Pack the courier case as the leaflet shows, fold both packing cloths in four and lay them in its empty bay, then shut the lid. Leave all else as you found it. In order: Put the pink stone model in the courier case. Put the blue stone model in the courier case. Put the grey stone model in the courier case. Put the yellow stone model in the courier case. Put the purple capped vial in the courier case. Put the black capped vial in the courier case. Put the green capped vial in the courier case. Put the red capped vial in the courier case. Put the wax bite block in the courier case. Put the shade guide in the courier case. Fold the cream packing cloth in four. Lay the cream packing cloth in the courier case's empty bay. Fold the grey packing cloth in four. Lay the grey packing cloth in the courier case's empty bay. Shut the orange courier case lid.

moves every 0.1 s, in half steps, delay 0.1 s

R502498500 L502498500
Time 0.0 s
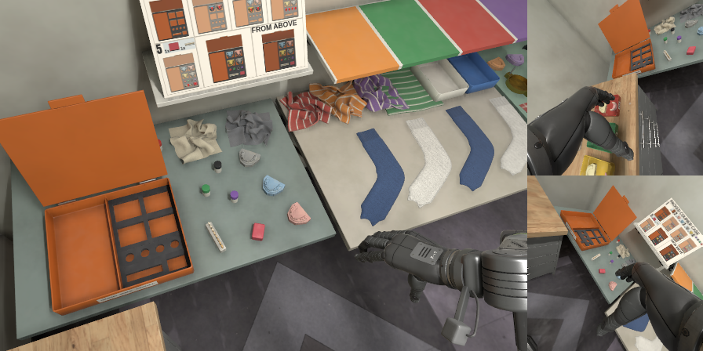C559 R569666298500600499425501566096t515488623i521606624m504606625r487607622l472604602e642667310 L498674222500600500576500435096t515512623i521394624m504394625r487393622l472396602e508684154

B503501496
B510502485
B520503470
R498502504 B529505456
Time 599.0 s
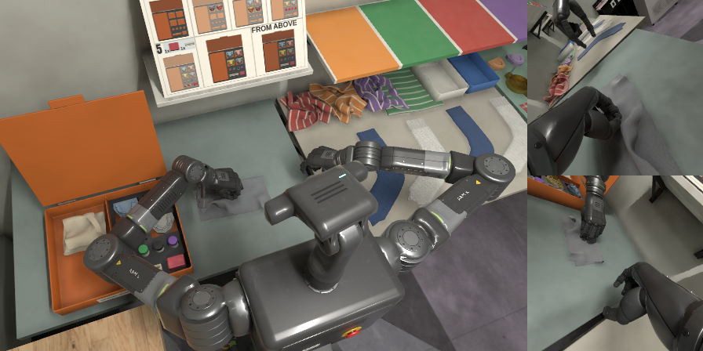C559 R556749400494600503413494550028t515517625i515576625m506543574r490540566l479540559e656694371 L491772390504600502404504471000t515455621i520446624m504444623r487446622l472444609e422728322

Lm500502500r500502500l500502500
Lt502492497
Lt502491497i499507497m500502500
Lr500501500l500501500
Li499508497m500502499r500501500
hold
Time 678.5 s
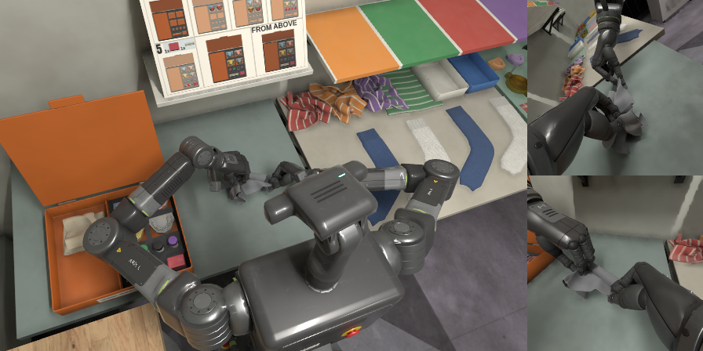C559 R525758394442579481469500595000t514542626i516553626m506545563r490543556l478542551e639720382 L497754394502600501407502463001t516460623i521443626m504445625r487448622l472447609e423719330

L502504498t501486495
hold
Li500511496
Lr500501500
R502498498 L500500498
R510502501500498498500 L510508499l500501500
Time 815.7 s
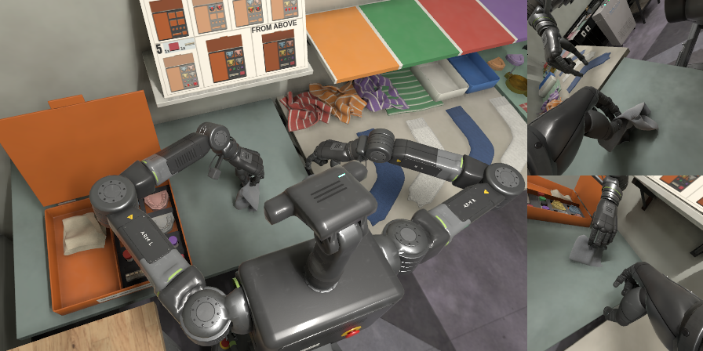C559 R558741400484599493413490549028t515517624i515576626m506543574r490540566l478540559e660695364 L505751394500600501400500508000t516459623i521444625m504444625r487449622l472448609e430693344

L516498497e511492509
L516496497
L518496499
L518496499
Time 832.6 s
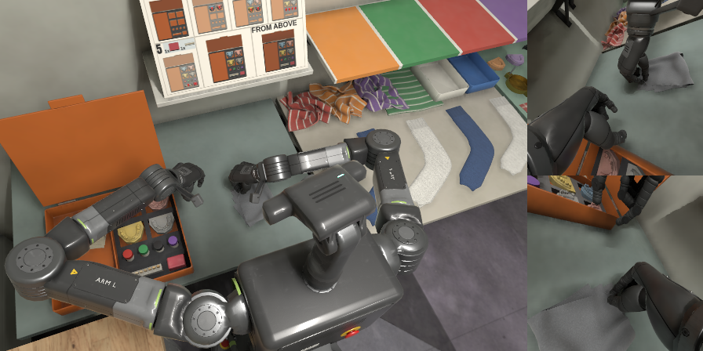C559 R500770396501600500410501543000t515540626i516554626m506543575r490540566l479539560e599713401 L465749382500600500453500411024t515481624i516426626m506457574r490459566l478461560e406681302

Rt501508497i502491497m500500499l500500499
Rt501512495i502487495m500500497r500500497l500500497
Rt502514494i503484494l501500497
Rm500500497r500500497
Rm500500497r500500497l501501498
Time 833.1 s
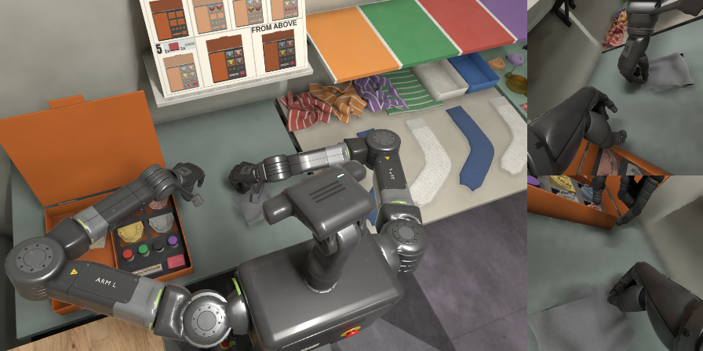C559 R500770396501600500410501543000t515541625i517552626m506543572r490540563l479539558e599713401 L465749382500600500453500411024t515481624i516426626m506457574r490459566l478461560e406681302

R504494500t502515495m500500497l500500498
R508490501m500500497r500500497l500500498
R508486499m500500497r500500497l500500498
R508486499m500500497l500501498
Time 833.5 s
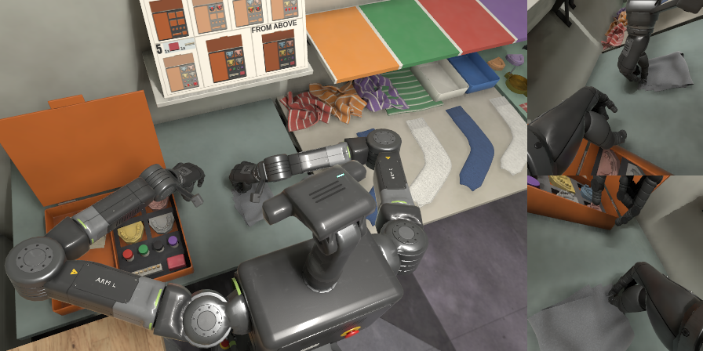C559 R500769396501600500410501543000t513541625i518551626m506543569r490540561l479540555e599712401 L465749382500600500453500411024t515481624i516426626m506457574r490459566l478461560e406681302

R508486501m500500497r500501497l500501498
R508484503m500500497l500501498
R510482503l500501498
R510482503m500501498r499501499
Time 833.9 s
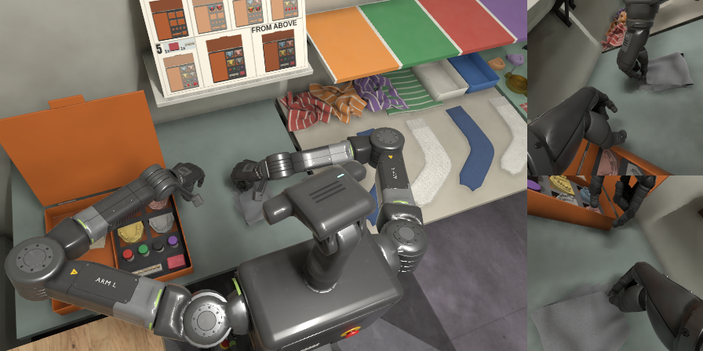C559 R501766396501600500410501543000t512542624i518551626m506544565r490540557l478541553e601711401 L465749382500600500453500411024t515481624i516426626m506457574r490459566l478461560e406681302

R512484503l500501499
R510488503r500502499
R506492500m500501499
Rr500502499
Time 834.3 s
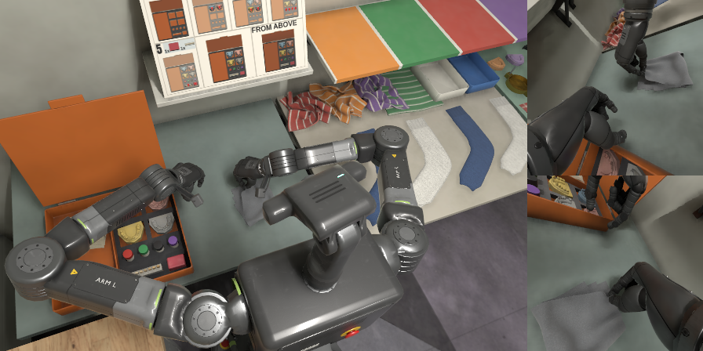C559 R503763397501600500410501543000t512542624i518551626m506545563r490542556l478542551e603709401 L465749382500600500453500411024t515481624i516426626m506457574r490459566l478461560e406681302

hold
hold
Re498482504
Re493452510
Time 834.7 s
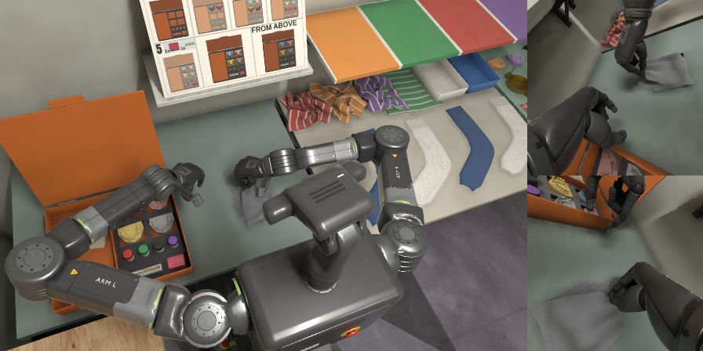C559 R503763397501600500410501543000t512542624i518551626m506545562r490543556l478542551e603709402 L465749382500600500453500411024t515481624i516426626m506457574r490459566l478461560e406681302

Re487434509
Re484428507 L502498498
Re480426505
Re476426502
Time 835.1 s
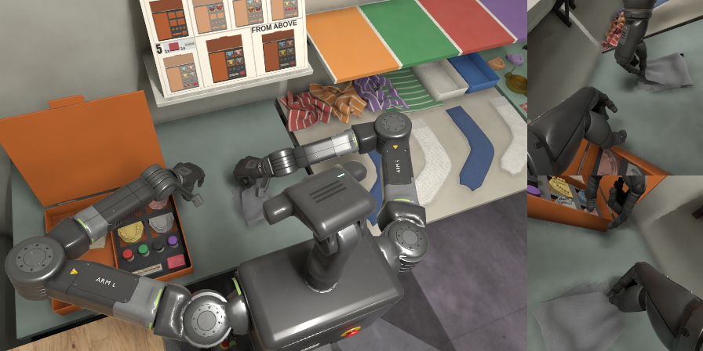C559 R503763397501600500410501543000t512542624i518551626m506545562r490543556l478542551e600696403 L465749382500600500454500411024t515481624i516426626m506457574r490459566l478461560e406681302

Re472426498
Re468428494
Re468432492
Re463434487 Le500500502
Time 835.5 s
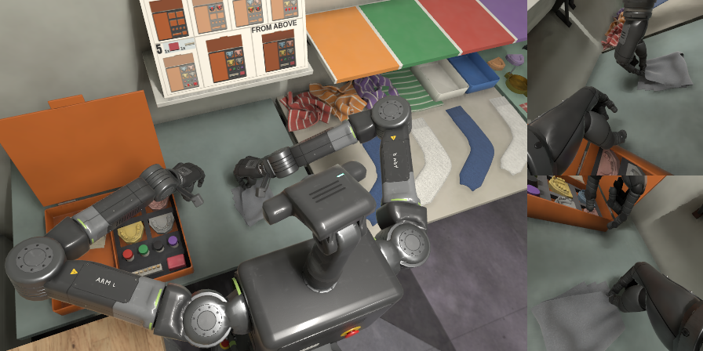C559 R503763397501600500410501543000t512542624i518551626m506545562r490543556l478542551e595681403 L465749382500600500453500411024t515481624i516426626m506457574r490459566l478461560e406681302

R508490501500498502500
R516474507502494504500
R526472508502490504500
R525466510504490506500
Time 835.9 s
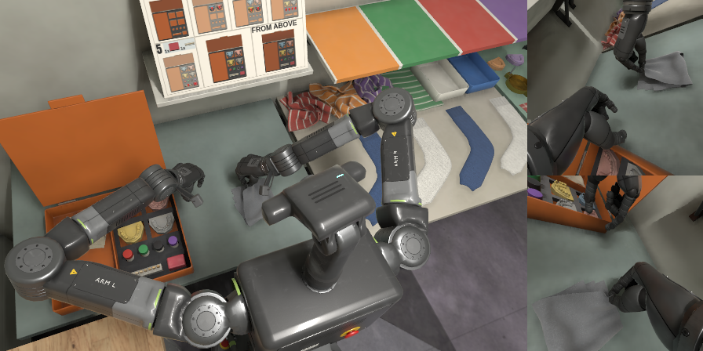C559 R505760398499600501409499541000t512542624i518551625m506545562r490543556l478542551e593671401 L465749382500600500454500411024t515481624i516426626m506457574r490459566l478461560e406681302

R526468508504490506500
R528470508502490506500
R531470512501490508500
R535476512503490508500 L502498500
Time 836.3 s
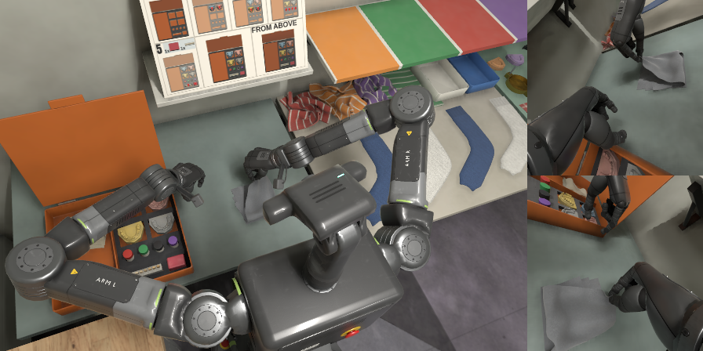C559 R510754401494600502406494534000t512542624i518551625m506545562r490543556l478542551e602666399 L465749382500600500453500411024t515481624i516426626m506457574r490459566l478461560e406681302

R539482513503490508500
R541482513501490510500
R541484513501490510500
R541486515503490510500
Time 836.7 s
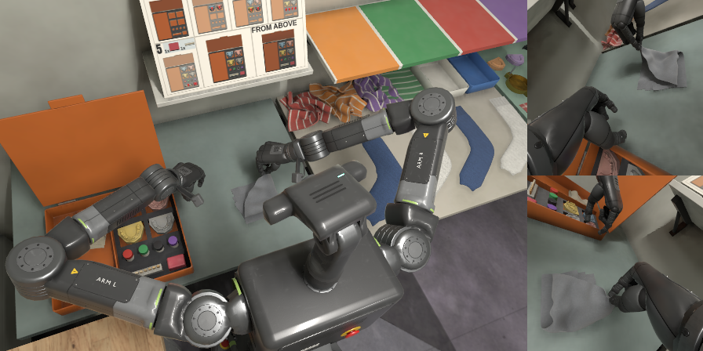C559 R518750404487599504405486526000t512542624i518550625m506545562r490543556l478542551e613664395 L465749383500600500453500411024t515481624i516426626m506457574r490459566l478461560e406681302

R541494515503492510500
R543504515503494510500
R543510515501494512500
R541512515501494512500
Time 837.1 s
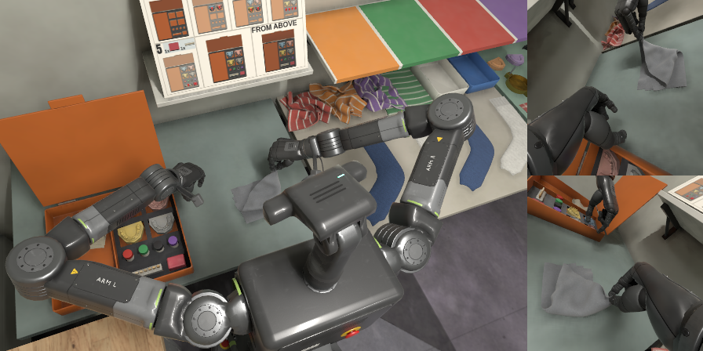C559 R527750407479598505405478521000t512542624i518550625m506545562r490543556l478542551e623664391 L465749383500600500453500411024t515481624i516426626m506457574r490459566l478461560e406681302

R533508512503496510500
R521506509501496508500
R518506507e516514495
R516506505502498502500
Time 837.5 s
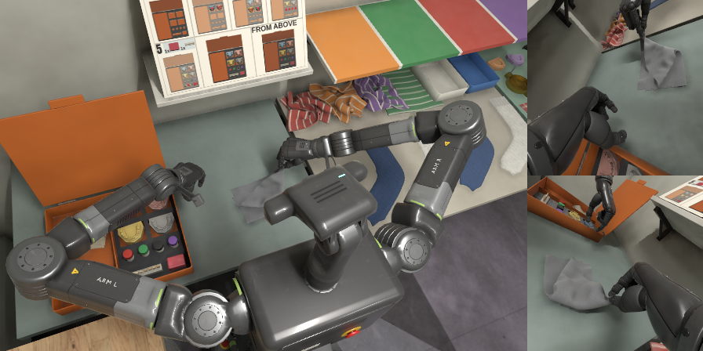C559 R532752410472596505406471517000t512542624i518550625m506545562r490543556l478542551e630667389 L465749383500600500453500411024t515481624i516426626m506457574r490459566l478461560e406681302

R520506505502498504500
R522510505502498506500
R524516508501498508500
R525524510501496510500
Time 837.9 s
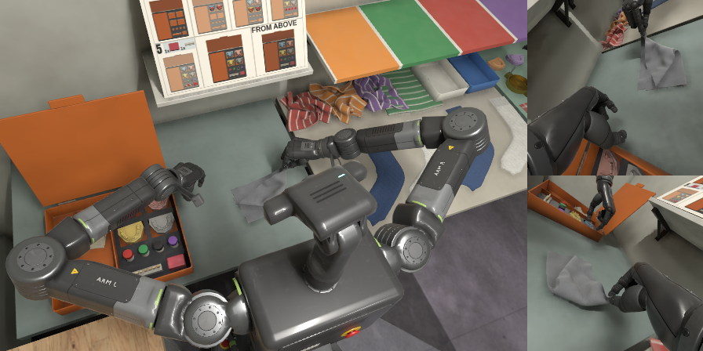C559 R536754411468595506406468515000t511542624i518550625m506545562r490543556l478542551e634672387 L465749383500600500453500411024t515481624i516426626m506457574r490459566l478461560e406681302

R527526512501496510500e529542490
R529528510501498510500e521530489
R526526508501498508500e516528493
R520524507502498506500e512528495 Le498496500
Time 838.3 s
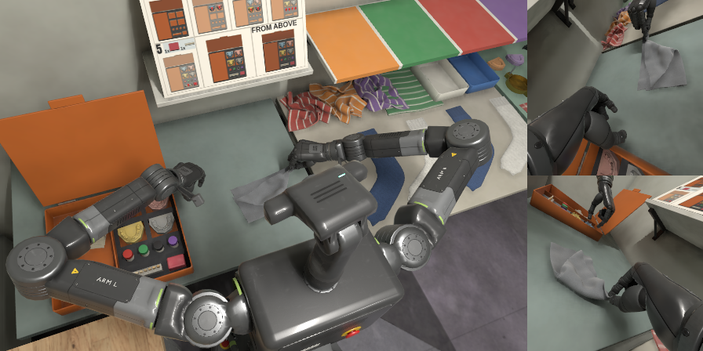C559 R542760414462592506409461513000t511542624i518549625m506545562r490543556l478542551e640680386 L465749383499600500453500411024t515481624i516426626m506457574r490459566l478461560e406681302

R514520507502498506500e508528497
R512518507502500506500
R512524505
R510516503500500502500
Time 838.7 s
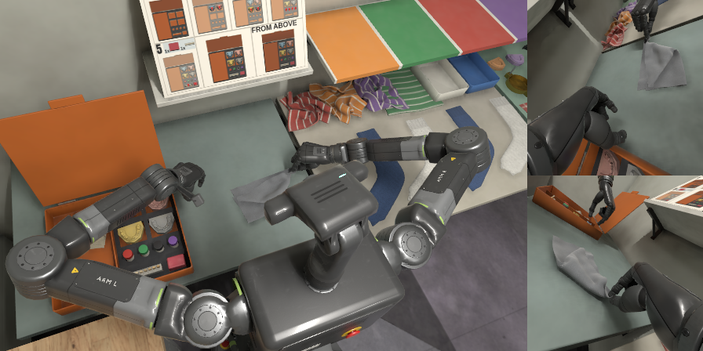C559 R545765416458591506410458512000t511542624i518549625m506545562r490543556l478542551e642686385 L465749383500600500454500411024t515481624i516426626m506457574r490459566l478461560e406680302

hold
hold
R500498498
hold
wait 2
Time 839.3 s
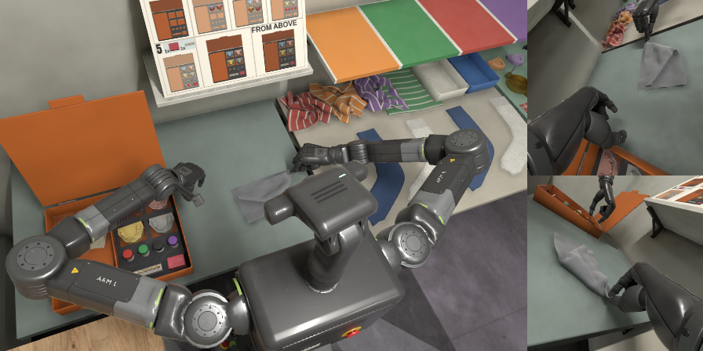C559 R546766416457590506410457512000t511542624i518549625m506545562r490543556l478542551e643688384 L465749383499600500453500411024t515481624i516426626m506457574r490459566l478461560e406680302

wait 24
L524504504500492500500t500498500i500502500
L547512509500486500500t500493499i500507499m500500499r500500499l501500499
L561514512500486500500t500498500i500503500m500500499r500501500l501500500
L561514512500486500500t500495499i500506499
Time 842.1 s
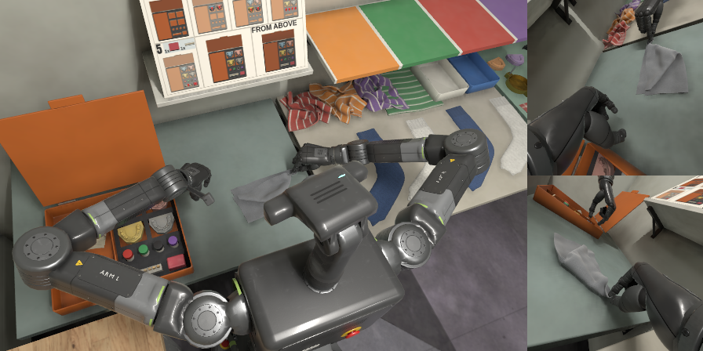C559 R545766416457590506410457512000t511542624i518549625m506545562r490543556l478542551e643688384 L472751384499600500459500409019t515477624i516430625m506457574r490459566l479461559e408680307

L559514510502484500500t500501500i499498500m500500501
L555514510502484500500m500500501
L550516507500486500500t500502501
L544518507500488500500
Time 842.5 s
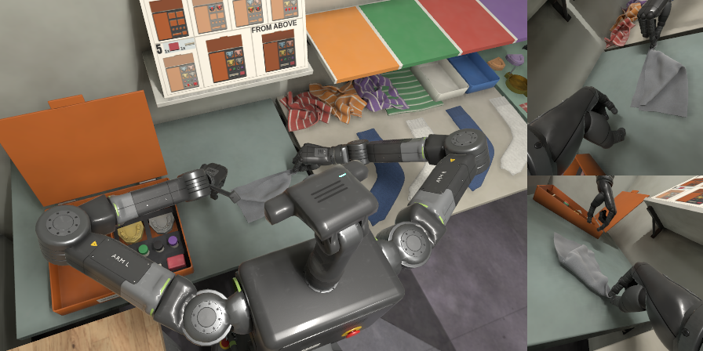C559 R546766416457590506410457512000t511542624i518549625m506545562r490543556l478542551e643688384 L484754387499600500470500405019t515477624i515429625m506457574r490460566l479461559e412683319

L542518509502488500500
L540518509502488500500e527514546
L540516507500488500500e531512546
L540516507500488500500e531516544
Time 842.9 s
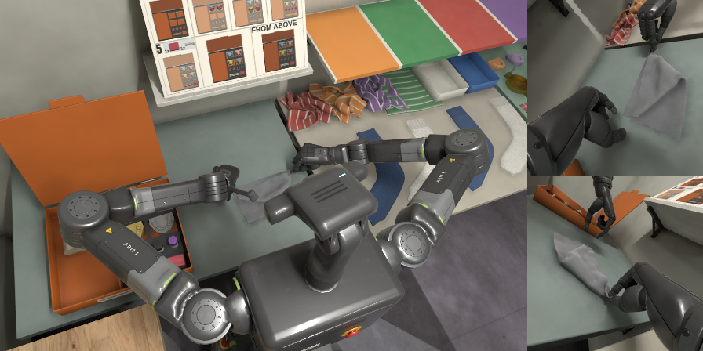C559 R546767416457590506410457512000t511542624i518549625m506545562r490543556l478542551e643688384 L493758389499600500478500402020t515478625i515429625m506457574r490460566l479461559e418687330

L540516507500488500500e533520542
L538516505500488500500e530518538
L524510502e518510523
R498498498
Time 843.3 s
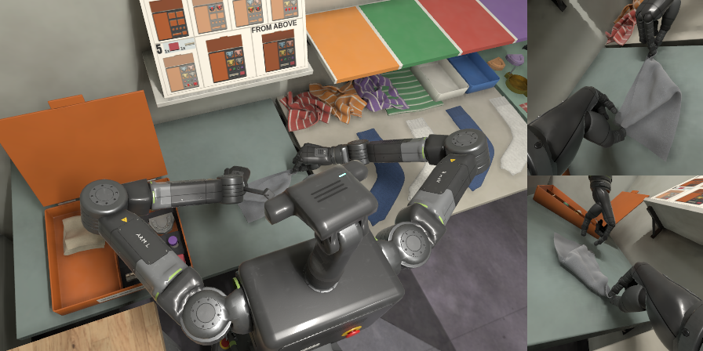C559 R546767416457590506411457512000t511542624i518549625m506545562r490543556l478542551e643688384 L501762391499600500487500401020t515478625i515429625m506457574r490460566l479461559e425690339

hold
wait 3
L498498498
L496500498
hold
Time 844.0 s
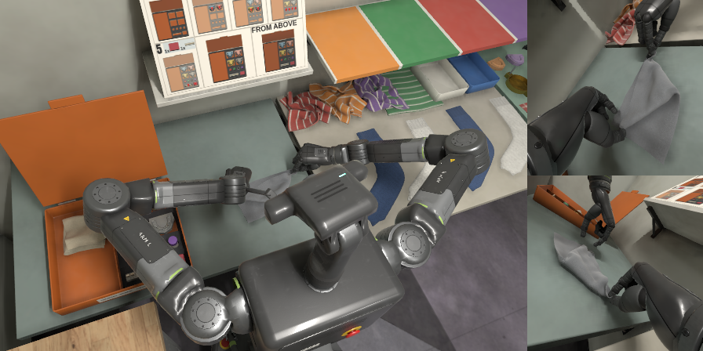C559 R546767416457590506411457512000t511542624i518549625m506545562r490543556l478542551e643688384 L501762391499600500487500401020t515478625i515429625m506457574r490460566l479461559e426691340

hold
hold
L500506498
L500516498502500498500
L500522498
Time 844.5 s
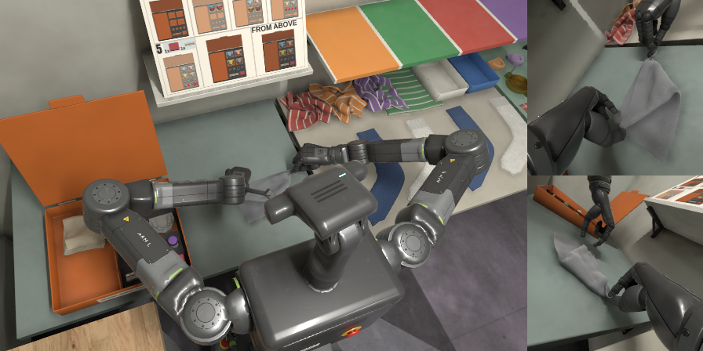C559 R546767416457590506411457512000t511542624i518549625m506545562r490543556l478542551e643688384 L501763391499600500487500401020t515478625i515429625m506457574r490460566l479461559e426691340

L500520498
L502520498502500500500
L502518498
L500512498502500500500
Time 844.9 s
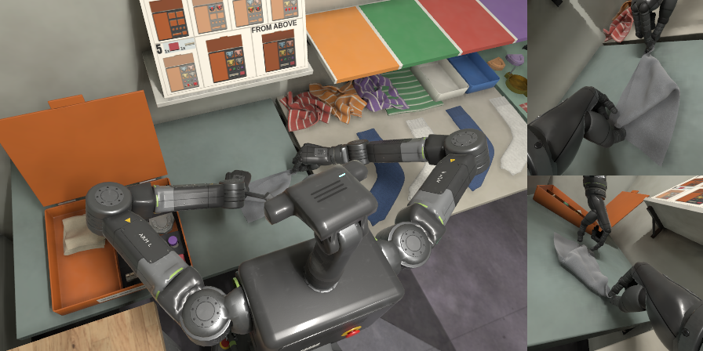C559 R546767416457590506410457512000t511542624i518549625m506545562r490543556l478542551e643688384 L502768391500600501487501401020t515478625i515429625m506457574r490460566l479461559e426695340

hold
hold
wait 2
Lt500495500i500503500
Lt500494500i500508500
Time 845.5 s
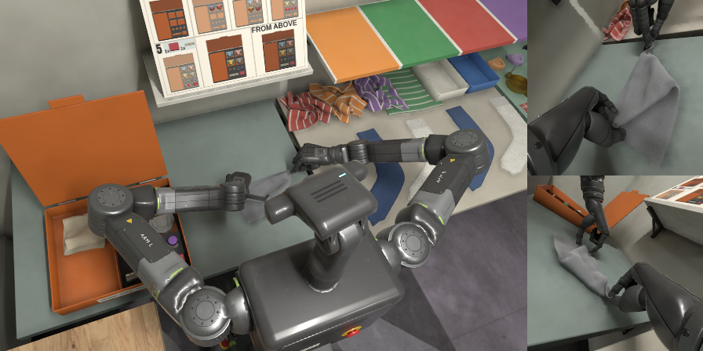C559 R546766416457590506411457512000t511542624i518549625m506545562r490543556l478542551e643688384 L502770391500600502487502401020t515478625i515429625m506457574r490460566l479461559e426697340

Lt500494500i501510500
Lt500495500i500505500
Lt500495500i500504500
Lt500496499i500503499m500500499
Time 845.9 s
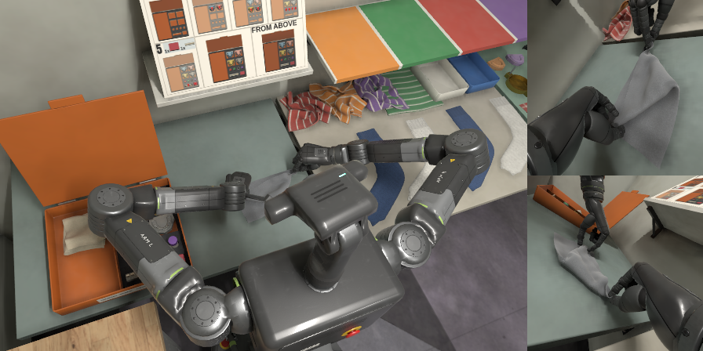C559 R546767416457590506411457512000t511542624i518549625m506545562r490543556l478542551e643688384 L502770391500600502487502401009t515472625i516437625m506457574r490460566l479461559e426697340

Lt500492498i501509498m500500497r500499498l500500498
Lt501489496i502512496r500500497
Lm500500497l500500497
Li501505498m500500497r500500497
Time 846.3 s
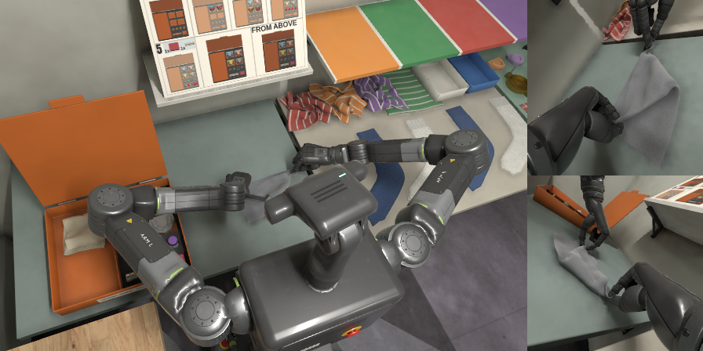C559 R546767416457590506411457512000t511542624i518549625m506545562r490543556l478542551e643688384 L502770391500600502487502401000t515463623i516445624m506457572r490460565l479461558e426697340

Lt500496499m500500497r500500497l501499498
Lm500500497r500500497l501499498
Lm500500497r500500497l501499498
Li500503499m500500497l500500498
Lm500500497r500499497l500500498
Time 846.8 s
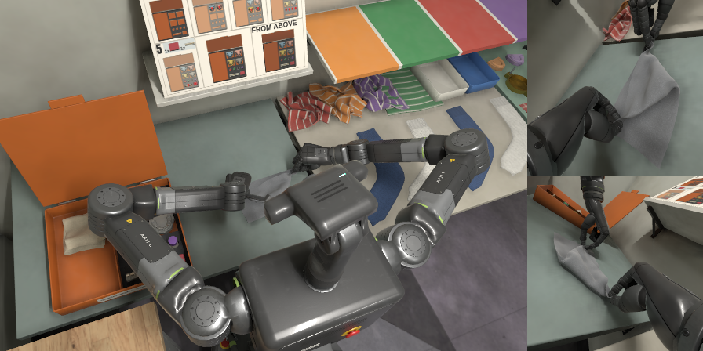C559 R546767416457590506411457512000t511542624i518549625m506545562r490543556l478542551e643688384 L502770391500600502487502401000t516462622i517446623m506456567r490460560l479460554e426697340

Lt500496499i500504499m500500497l500500498
Lt501495499r500499498l500499498
Li501505499m500499498
Lr499499499l500499499
Lt501494498i501506498l500499499
Lr500499499
Lr500499499
Li501506498
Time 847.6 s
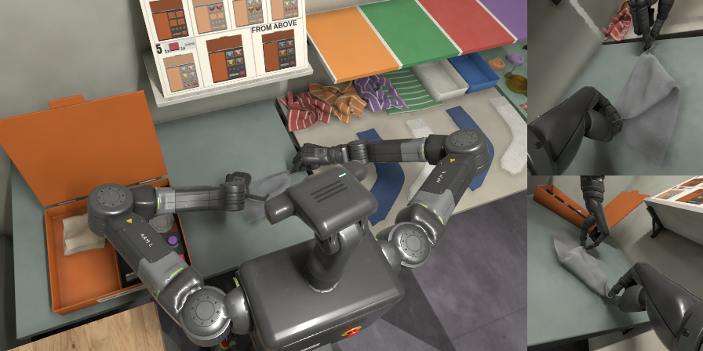C559 R546767416457590506411457512000t511542624i518549625m506545562r490543556l478542551e643688384 L502770391500600502487502401000t515461623i517446624m507455563r490458556l478458551e426697340

L498494498r500499499
L498490498
L498486498
L498484500
L498482498
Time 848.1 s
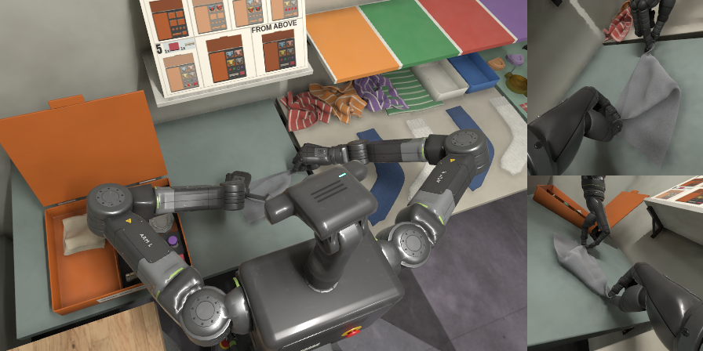C559 R546767416457590506411457512000t511542624i518549625m506545562r490543556l478542551e643688384 L502768391500600502487502401000t515461623i517446624m507455563r490457556l478458551e426696340

L500480498e498482500
L500478498e502480502
L498478500
L498484498
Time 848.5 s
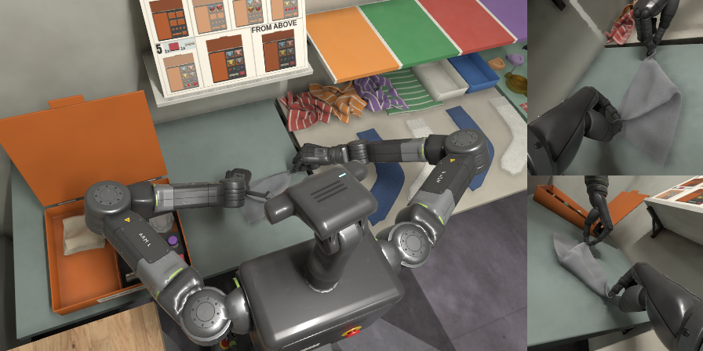C559 R546767416457590506411457512000t511542624i518549625m506545562r490543556l478542551e643688384 L502764391500600502487502401000t515461623i517447624m507455563r490457556l478458551e426693340

L498492498
hold
hold
hold
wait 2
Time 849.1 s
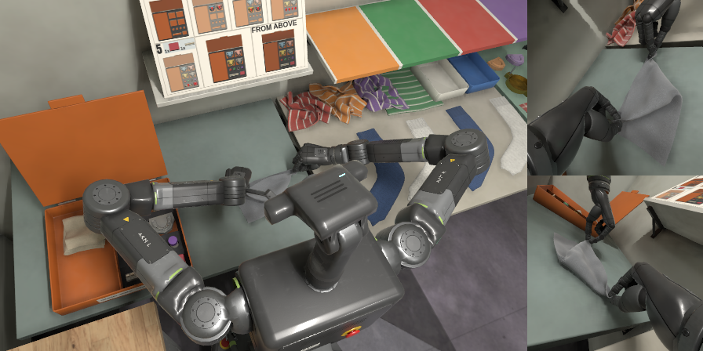C559 R546767416457590506411457512000t511542624i518549625m506545562r490543556l478542551e643688384 L502763391500600502487502401000t515461622i517447624m507455563r490457556l478458551e426692340

hold
hold
hold
hold
hold
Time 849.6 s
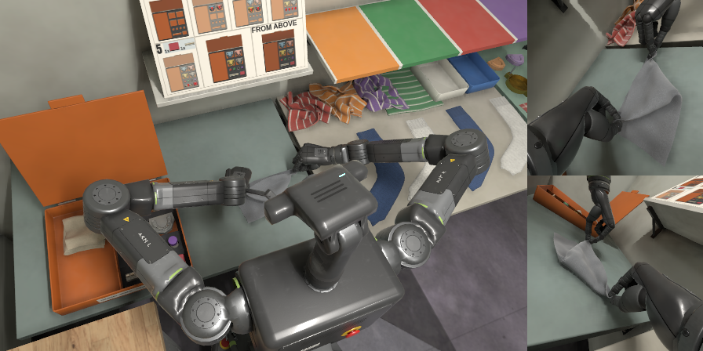C559 R546767416457590506411457512000t511542624i518549625m506545562r490543556l478542551e643688384 L502763391500600502487502401000t515461622i517447624m507455563r490457556l478458551e426692340

hold
hold
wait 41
R496484494500508496500 L494488496
R495470490499514492500 L489478491500498500500
